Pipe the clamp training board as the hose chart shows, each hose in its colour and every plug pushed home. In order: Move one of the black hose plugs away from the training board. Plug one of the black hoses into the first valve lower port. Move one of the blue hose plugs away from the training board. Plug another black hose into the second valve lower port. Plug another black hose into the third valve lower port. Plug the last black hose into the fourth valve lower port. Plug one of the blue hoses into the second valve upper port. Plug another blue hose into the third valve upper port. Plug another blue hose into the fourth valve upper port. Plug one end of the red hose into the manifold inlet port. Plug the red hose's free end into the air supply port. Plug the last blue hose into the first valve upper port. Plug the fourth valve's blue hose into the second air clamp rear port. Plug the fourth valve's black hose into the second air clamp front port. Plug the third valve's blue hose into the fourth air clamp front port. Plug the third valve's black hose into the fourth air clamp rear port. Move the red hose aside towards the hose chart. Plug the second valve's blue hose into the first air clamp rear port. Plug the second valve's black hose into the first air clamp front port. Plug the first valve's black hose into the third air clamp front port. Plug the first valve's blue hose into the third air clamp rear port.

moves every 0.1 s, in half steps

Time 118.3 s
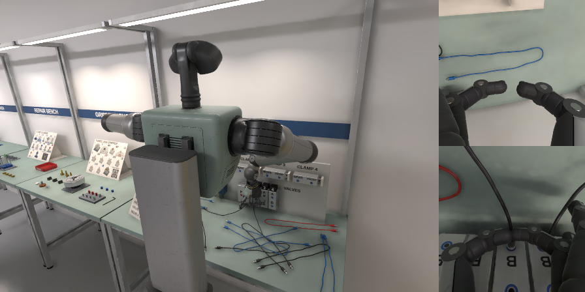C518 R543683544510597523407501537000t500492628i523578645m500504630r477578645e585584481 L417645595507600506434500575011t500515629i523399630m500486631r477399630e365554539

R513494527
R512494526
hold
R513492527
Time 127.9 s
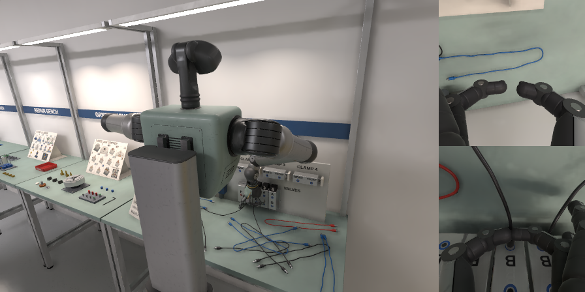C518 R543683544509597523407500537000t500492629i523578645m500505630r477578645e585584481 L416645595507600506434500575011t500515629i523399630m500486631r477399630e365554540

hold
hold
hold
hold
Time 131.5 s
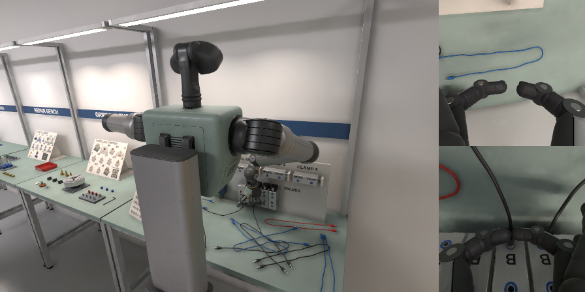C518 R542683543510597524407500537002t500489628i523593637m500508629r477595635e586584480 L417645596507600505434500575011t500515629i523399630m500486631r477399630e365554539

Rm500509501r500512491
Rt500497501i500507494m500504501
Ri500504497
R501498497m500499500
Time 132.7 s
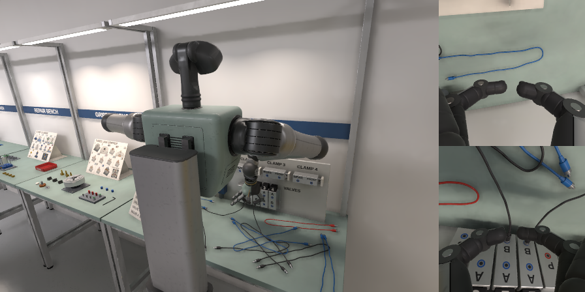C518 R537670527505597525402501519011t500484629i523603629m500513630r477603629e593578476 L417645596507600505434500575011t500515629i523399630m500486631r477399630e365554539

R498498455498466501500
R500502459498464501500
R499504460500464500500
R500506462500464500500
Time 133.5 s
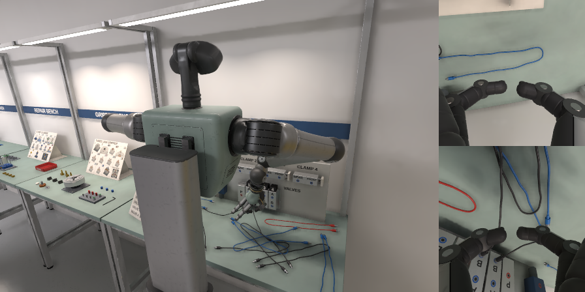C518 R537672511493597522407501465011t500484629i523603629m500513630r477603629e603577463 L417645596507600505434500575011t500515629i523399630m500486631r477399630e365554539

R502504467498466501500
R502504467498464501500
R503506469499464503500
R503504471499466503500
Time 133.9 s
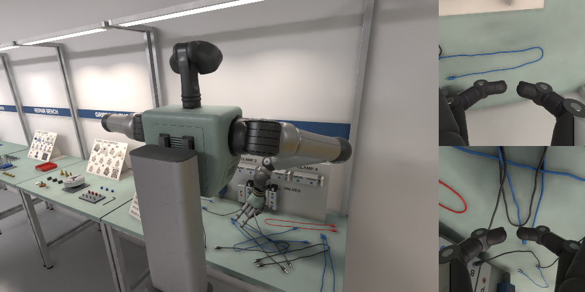C518 R537674504486597518419500441011t500484629i523603629m500513630r477603629e606575458 L417645596507600505434500575011t500515629i523399630m500486631r477399630e365554539

R501502472499466503500
R501500472499464503500
R503498471499464503500
R502496467499464503500
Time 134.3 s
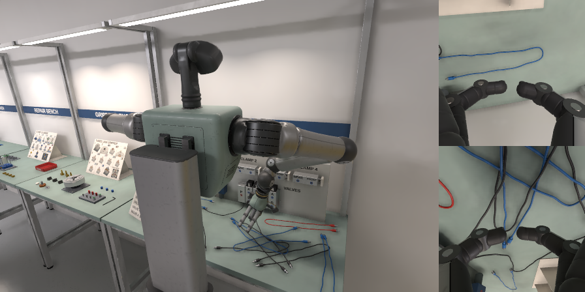C518 R537674498480597513439498421011t500484629i523603629m500513630r477603629e609574454 L417645596507600505434500575011t500515629i523399630m500486631r477399630e365554539

R502496462499466503500
R501494461498464501500
R500494459498464501500e508486493
R501494456498466501500e509486491
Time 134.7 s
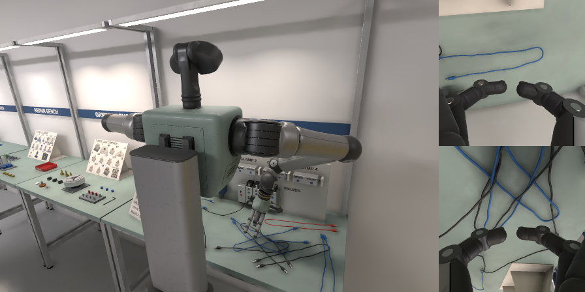C518 R537673490477597506462497407011t500484629i523603629m500513630r477603629e610572451 L417645596507600505434500575011t500515629i523399630m500486631r477399630e365554539

R502492453501466502500e508488485
R503492451498464501500
R501492452498464501500
R501494452498464501500
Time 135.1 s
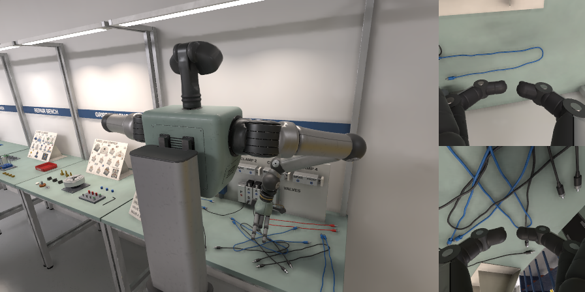C518 R537671479475597499489496401011t500484629i523603629m500513630r477603629e612569447 L417645596507600505434500575011t500515629i523399630m500486631r477399630e365554539

R501494452498466501500
R503494451500466500500
R502496449501464502500
R502496449498464501500
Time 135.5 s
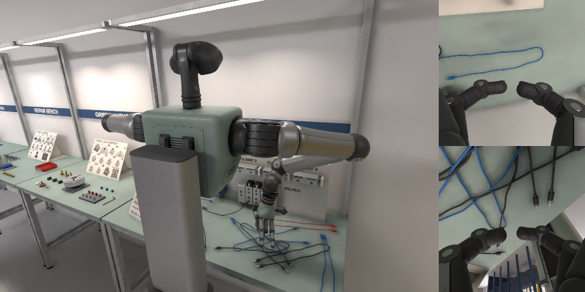C518 R537670469476597492516496401011t500484629i523603629m500513630r477603629e613568444 L417645596507600505434500575011t500515629i523399630m500486631r477399630e365554539

R502500449498466501500
R501506452498466501500
R501518452498466501500e497506506
R500532454500468500500
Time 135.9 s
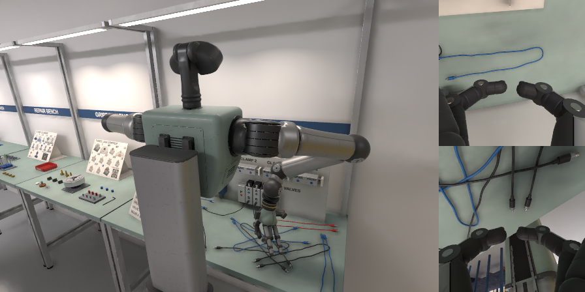C518 R537672459478596485538495408011t500484629i523603629m500513630r477603629e613569444 L417645596507600505434500575011t500515629i523399630m500486631r477399630e365554539

R500548470500478500500
R500560484500490500500
R501554493
R500538496
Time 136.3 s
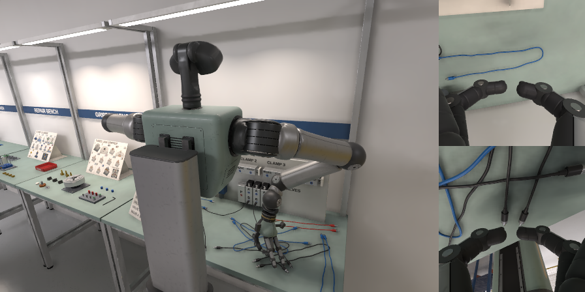C518 R537685455479596483548495412011t500484629i523603629m500513630r477603629e611576445 L417645596507600505434500575011t500515629i523399630m500486631r477399630e365554539

R501518497
hold
hold
hold
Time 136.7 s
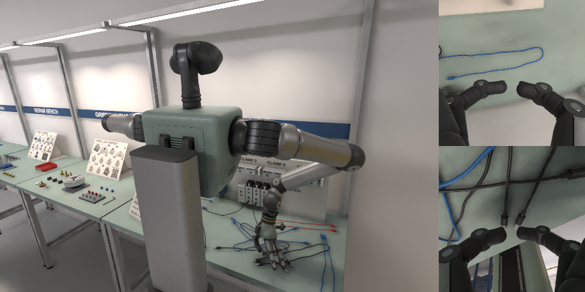C518 R537686455480596483548495412011t500484629i523603629m500513630r477603629e611577444 L417645596507600505434500575011t500515629i523399630m500486631r477399630e365554539

hold
hold
hold
R501500497
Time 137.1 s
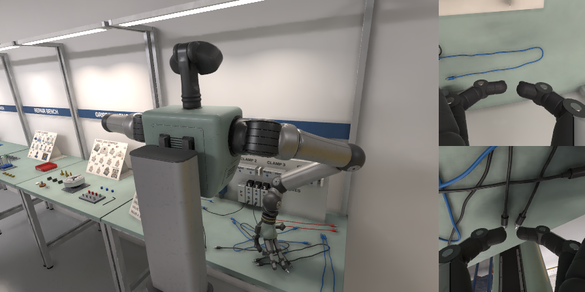C518 R537686455479596483547495412011t500484629i523603629m500513630r477603629e611577444 L417645596507600505434500575011t500515629i523399630m500486631r477399630e365554539

hold
hold
hold
R497512499500498500500
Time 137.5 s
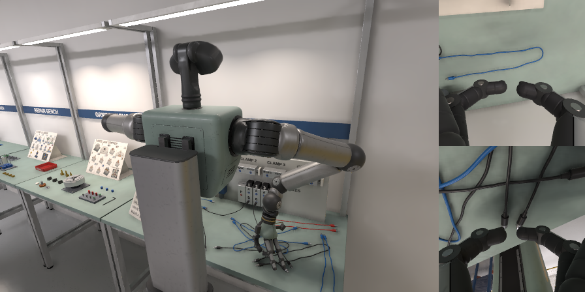C518 R537687455480596483548495412011t500484629i523603629m500513630r477603629e611577444 L417645596507600505434500575011t500515629i523399630m500486631r477399630e365554539

R494524501500496500500
R492532502500496500500
R494536501500496500500
R496532500
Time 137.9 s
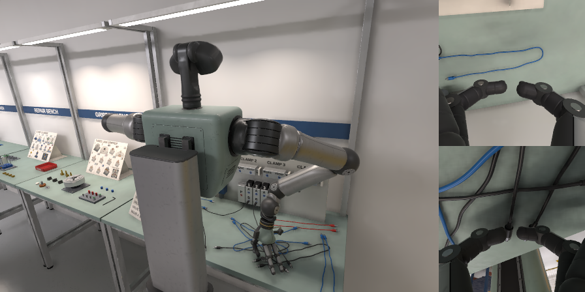C518 R536694456480596482550495414011t500484629i523603629m500513630r477603629e608582447 L417645596507600505434500575011t500515629i523399630m500486631r477399630e365554539

R499524498
R501516497
R501512497
hold
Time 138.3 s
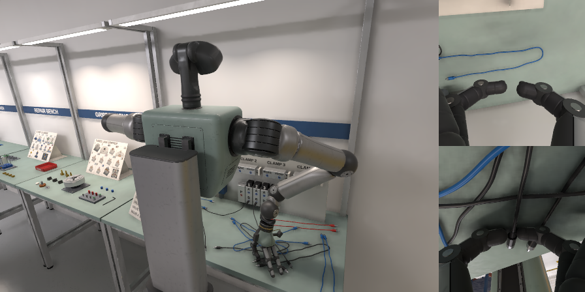C518 R535697457480596483550495414010t500486627i523603629m500513630r477603629e607584448 L417645596507600505434500575011t500515629i523399630m500486631r477399630e365554539

R503508496t500500501m500499500
Rt500503502m500496501
hold
Rm500496501
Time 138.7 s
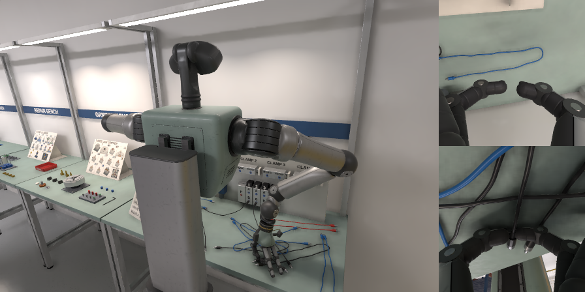C518 R535697457480596483550495414005t500488627i523603629m500511630r477603629e607584448 L417645596507600505434500575011t500515629i523399630m500486631r477399630e365554539

Rt500499501m500498499
Rt500504498i500497502m500490495r500497502
Rt500509495i500494505m500484490r500494505
Rt500510495i500494505m500482489r500492507
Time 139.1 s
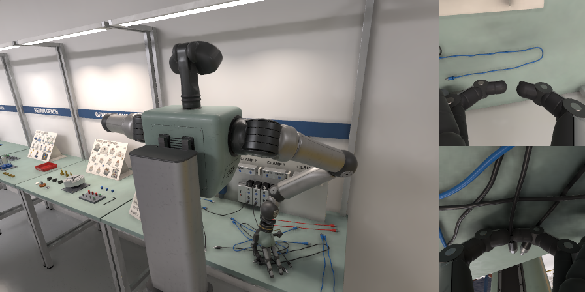C518 R536697457480596483550495414000t500491625i523602630m500504627r477596635e607584448 L417645596507600505434500575011t500515629i523399630m500486631r477399630e365554539

Rt500509496i500494505r500494505
Rt500508497m500487493r500495503
Ri500494505r500496503
hold
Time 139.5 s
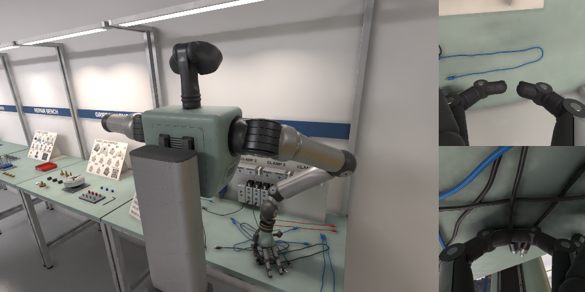C518 R536697457481596482550494414000t500492626i523601631m500504627r477589640e607584448 L417645596507600505434500575011t500515629i523399630m500486631r477399630e365554539

Rt500509496i500494505
Rm500486491r500500499
R500500496i500494505
R500490496m500485491r500499500
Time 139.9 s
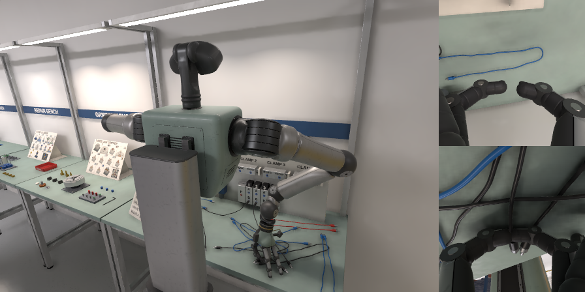C518 R536697456481596482550494414000t500492626i523600632m500504628r477588640e607584448 L417645596507600505434500575011t500515629i523399630m500486631r477399630e365554539

R501474497i500494505r500494503
R501454497t500509495i500494505r500493504e514470497
R502436499t500506497i500493505m500490494r500493504e515460499
R501418502500504500500t500504499i500493505m500494497r500494503e519452497
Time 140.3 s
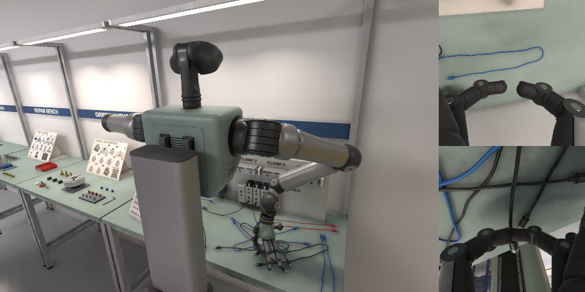C518 R536685457480596483550495413000t500492627i523591638m500504629r477581644e609579447 L417645596507600505434500575011t500515629i523399630m500486631r477399630e365554539

R502414508500510500500t500505498m500492496e515450499
R502430520499522498500t500506497i500497502m500490494
R502454529497530499500t500508496i500499500m500488493
R502476533497534499500t500509495m500486491
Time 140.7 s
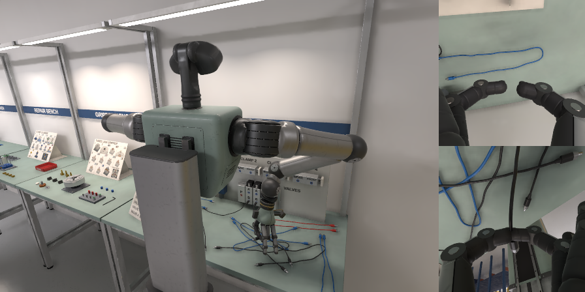C518 R536672462478596486533494406000t500492628i523587641m500504629r477578645e612570446 L417645596507600505434500575011t500515629i523399630m500486631r477399630e365554539

R503488535497536499500i500499500m500485490r500499500
R501498536497536499500t500506497i500495503m500490494r500498500
R500504534499534498500i500494503m500491495r500499500
R502506533499534498500t500505498m500492496
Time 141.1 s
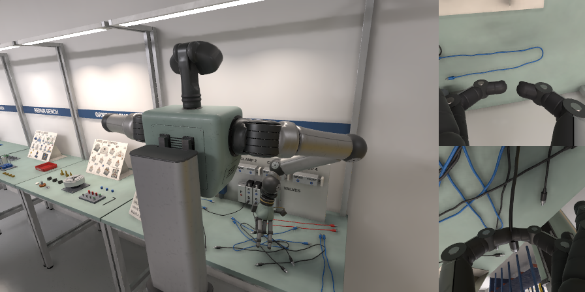C518 R536672470476597490507492401000t500492628i523583643m500504630r477577645e612569447 L417645596507600505434500575011t500515629i523399630m500486631r477399630e365554539

R503506535497536499500
R503508535497536499500i500497501
R503510535497534499500i500496501
R503508535498534501500i500497501r500501500
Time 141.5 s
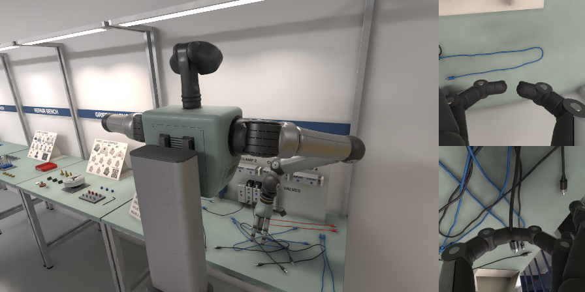C518 R537674479474596495480489403000t500492628i523578645m500504630r477577645e612571448 L417645596507600505434500575011t500515629i523399630m500486631r477399630e365554539

R503506535498536501500e494502510
R504506537497536499500
R505504538497534499500t500506496m500490494
R507502537498534501500t500505497m500492495
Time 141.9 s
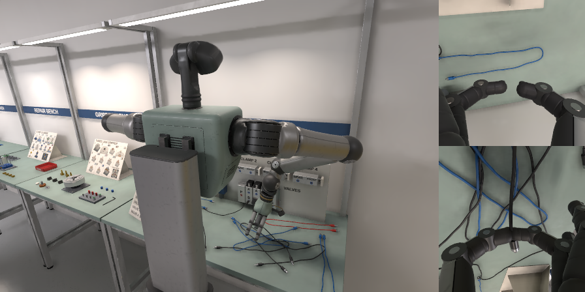C518 R538675488473596500454487412000t500492628i523578645m500504630r477578645e611572450 L417645596507600505434500575011t500515629i523399630m500486631r477399630e365554539

R509502538498536501500
R509500538496536502500
R509496538496534502500
R510494535496534502500
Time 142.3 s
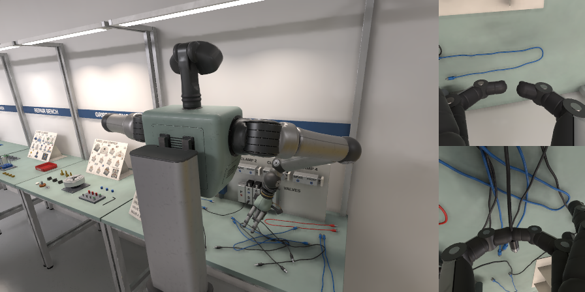C518 R540675497473596504433484428000t500492628i523578645m500504630r477578645e610573451 L417645596507600505434500575011t500515629i523399630m500486631r477399630e365554539

R509494534497536504500
R507494530499536503500m500491495
R507492526499536503500m500492495
R506492524499534503500m500491495e502498499
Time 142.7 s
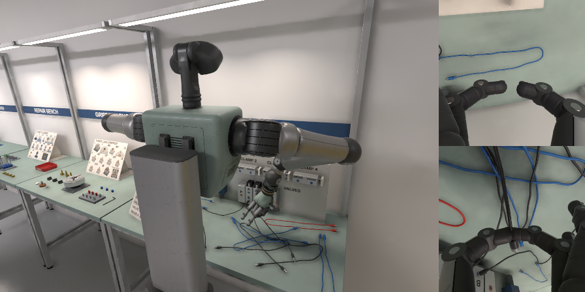C518 R541673504472595511416481449000t500492628i523578645m500504630r477578645e610574450 L417645596507600505434500575011t500515629i523399630m500486631r477399630e365554539

R506492524499534503500m500492495e501498502
R505492522499536503500 Le503492505
R504490520502536504500
R504490520502536504500
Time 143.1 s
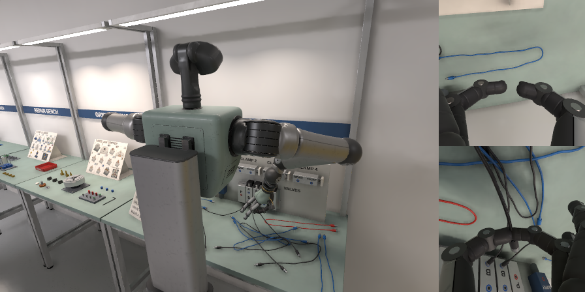C518 R542672509474595518406479474000t500492628i523578645m500504630r477578645e610574449 L417645596507600505434500575011t500515629i523399630m500486631r477399630e365553539

R505492518501536502500
R503494519501536502500
R504492520502534504500
R504494520502534504500
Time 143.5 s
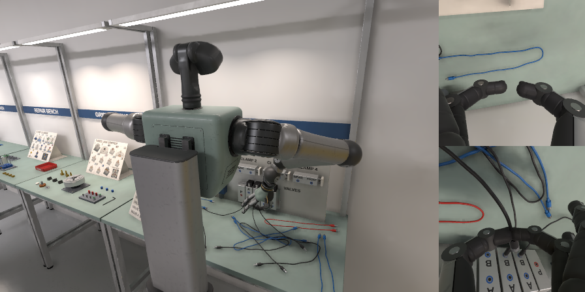C518 R543670514478594525403477500000t500492628i523578645m500504630r477578645e610575449 L417645596507600505434500575011t500515629i523399630m500486631r477399630e365553539

R504496520501536502500
R505498522501536502500e493504513
R510504527501534502500e492508514
R515518535503534501500e489514517
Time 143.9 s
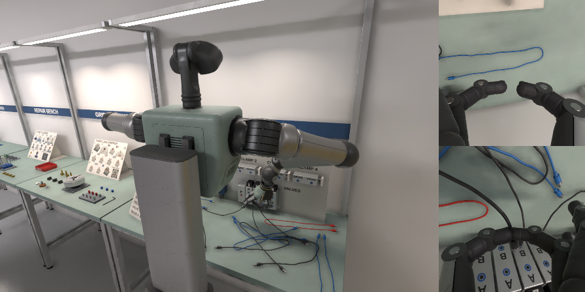C518 R545671520483594530406476523000t500492628i523578645m500504630r477578645e609577451 L417645596507600505434500575011t500515629i523399630m500486631r477399630e365553539

R517532539503528501500
R520542541501516502500m500491495
R519546535501508502500
R516538525t500507496m500489493
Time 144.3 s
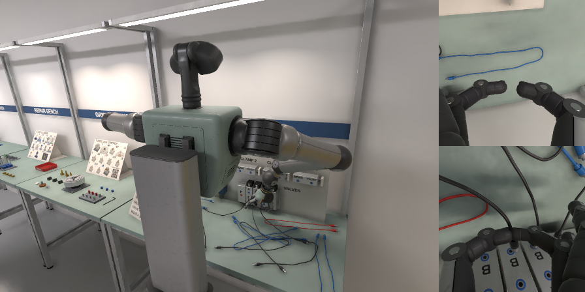C518 R549681530487593533410474536000t500492628i523578645m500504630r477578645e605582454 L417645596507600505434500575011t500515629i523399630m500486631r477399630e365553539

R511526517
R506510506t500506496m500490494r500499500
R502502499t500505497m500492495
hold
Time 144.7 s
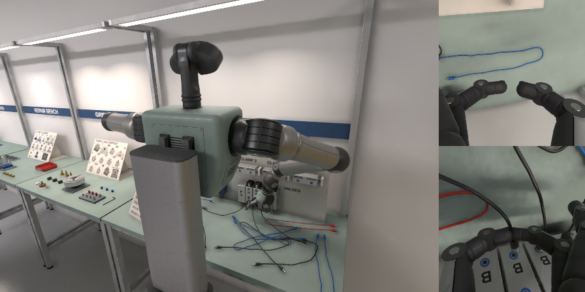C518 R550683531487593533410474536000t500492628i523578645m500504630r477577645e604583455 L417645596507600505434500575011t500515629i523399630m500486631r477399630e365553539

hold
Rr500501500
R502498499
R506500503
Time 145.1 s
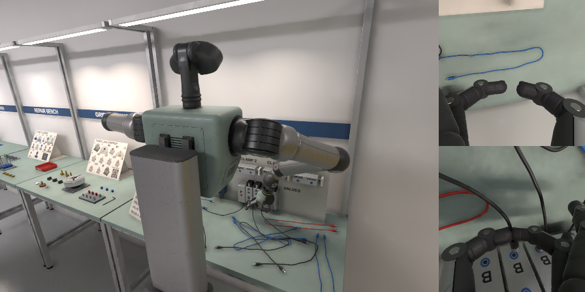C518 R551683532487593533410474536000t500492628i523578645m500504630r477578645e604583455 L417645596507600505434500575011t500515629i523399630m500486631r477399630e365553539

R509500509
R510502510
R510502510
R507504510
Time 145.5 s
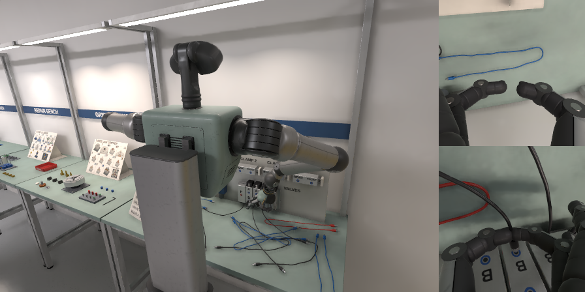C518 R553684534487593533410474536000t500492628i523578645m500504630r477578645e604584456 L417645596507600505434500575011t500515629i523399630m500486631r477399630e365553539

R506504511
R507502512
R506498511
Rm500491495
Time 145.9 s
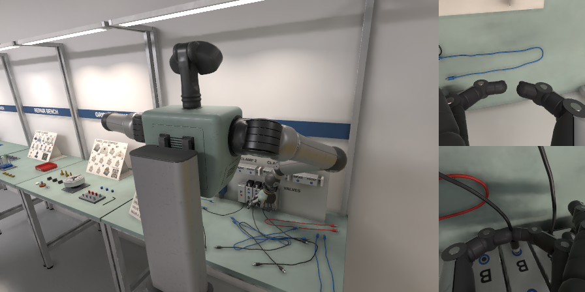C518 R554685536487593533410474536000t500492628i523578645m500504630r477578645e603584458 L417645596507600505434500575011t500515629i523399630m500486631r477399630e365553539

Rt500507496m500489493
Rt500508495m500487492
Rt500509494m500485490
Rt500510493m500484489
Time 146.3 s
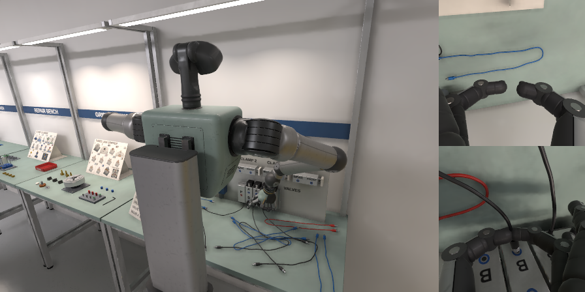C518 R554685536487593533410474536000t500492628i523578645m500504630r477578645e603584458 L417645596507600505434500575011t500515629i523399630m500486631r477399630e365553539

R502496504t500511493m500483488
R498492505t500511492m500482487
R495490507
R495490507
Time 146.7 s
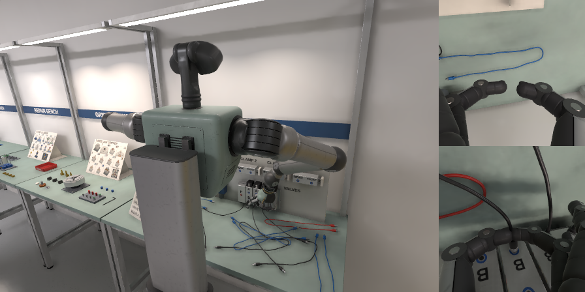C518 R553684537487593533410474536000t500492628i523578645m500504630r477578645e603584458 L417645596507600505434500575011t500515629i523399630m500486631r477399630e365553540

R498490508
R500492509
R503492514
R509492520
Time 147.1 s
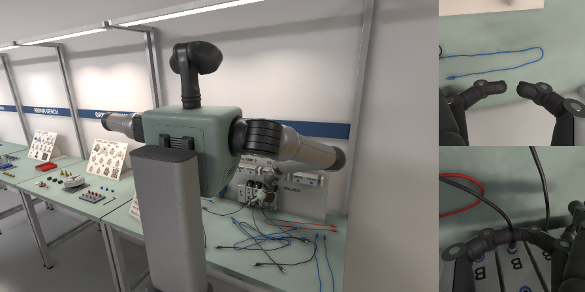C518 R552684537487594533410474536000t500492628i523578645m500504630r477578645e602584459 L417645595507600505434500575011t500515629i523399630m500486631r477399630e365553540

R512492526
R514492529
R514492531
R513492527
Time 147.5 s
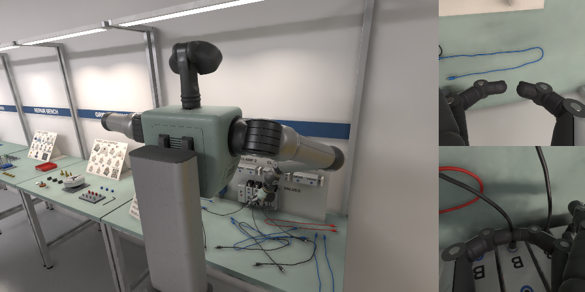C518 R553684539486594532410475536000t500492628i523578645m500504630r477578645e601584460 L417645595507600506434500575011t500515629i523399630m500486631r477399630e365553540

R513490527
hold
hold
hold
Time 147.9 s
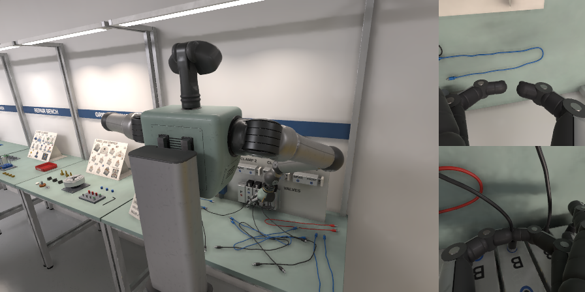C518 R553684539486594532410475536000t500492628i523578645m500504629r477578645e601584461 L417645595507600506434500575011t500515629i523399630m500486631r477399630e366553540

hold
hold
hold
hold
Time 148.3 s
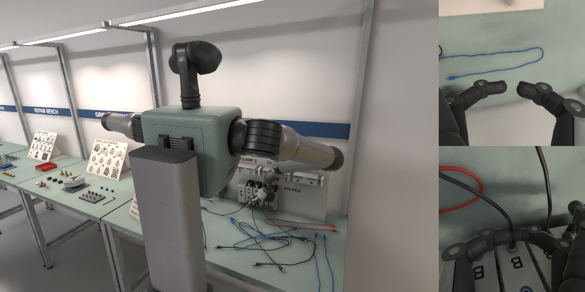C518 R553684539486594532410475536000t500492628i523578645m500504629r477578645e601584461 L417645595507600506434500575011t500515629i523399630m500486631r477399630e366553540

hold
hold
hold
hold
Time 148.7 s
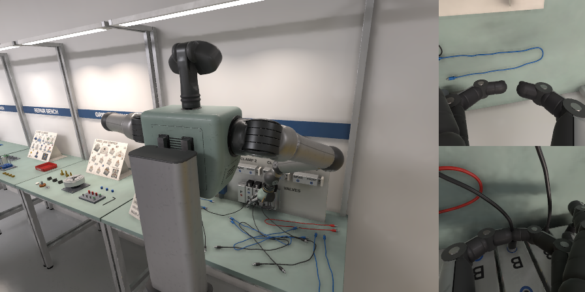C518 R553684539486594532410475536000t500492628i523578645m500504629r477578645e601584461 L417645595507600506434500575011t500515629i523399630m500486631r477399630e366553540

hold
hold
hold
hold
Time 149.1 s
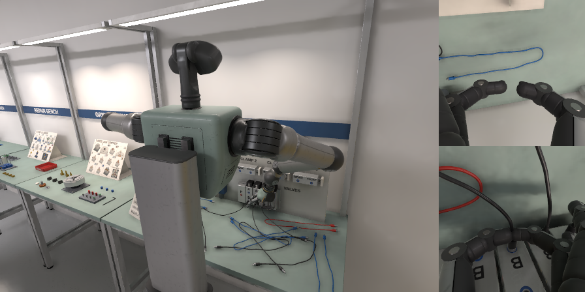C518 R553684539486594532410475536000t500492628i523578645m500504629r477578645e601584461 L417645595507600506434500575011t500515629i523399630m500486631r477399630e366553540

hold
hold
hold
hold
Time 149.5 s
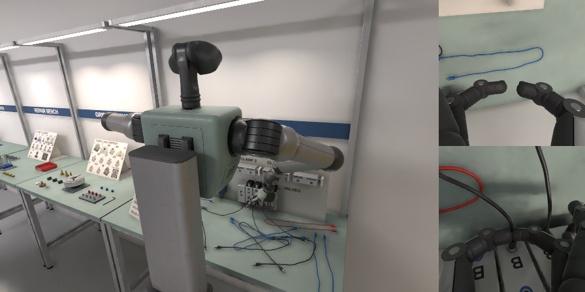C518 R553684539486594532410475536000t500492628i523578645m500504629r477578645e601584461 L417645595507600506434500575011t500515629i523399630m500486631r477399630e366553540

hold
hold
hold
hold
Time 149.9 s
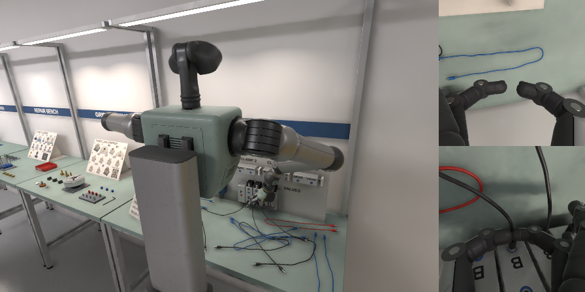C518 R553684539486594532410475536000t500492628i523578645m500504629r477578645e601584461 L417645595507600506434500575011t500515629i523399630m500486631r477399630e366553540

hold
hold
hold
hold
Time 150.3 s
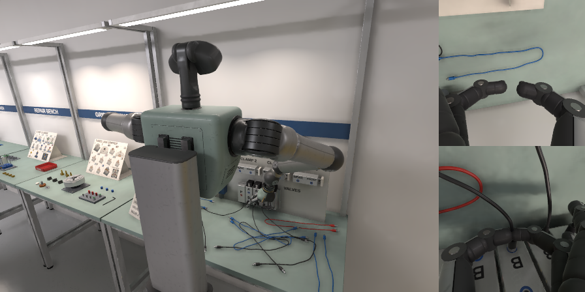C518 R553684539486594532410475536000t500492628i523578645m500504629r477578645e601584461 L417645595507600506434500575011t500515629i523399630m500486631r477399630e366553540

hold
hold
hold
hold
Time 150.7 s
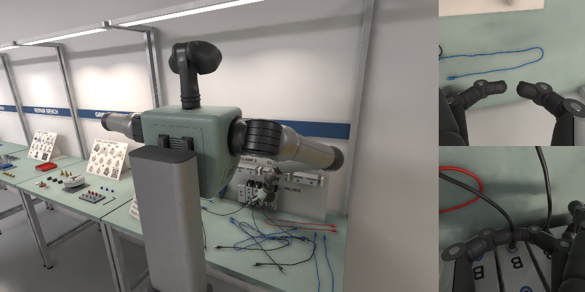C518 R553684539486594532410475536000t500492628i523578645m500504629r477578645e601584461 L417645595507600506434500575011t500515629i523399630m500486631r477399630e366553540

hold
hold
hold
hold
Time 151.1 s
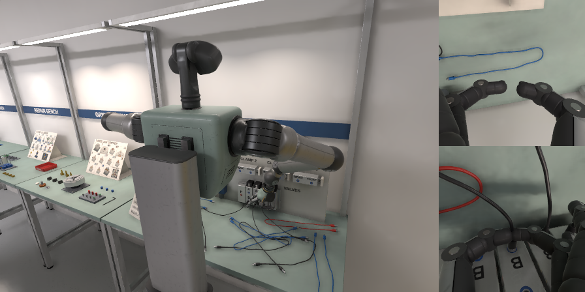C518 R553684539486594532410475536000t500492628i523578645m500504629r477578645e601584461 L417645595507600506434500575011t500515629i523399630m500486631r477399630e366553540

hold
hold
hold
hold
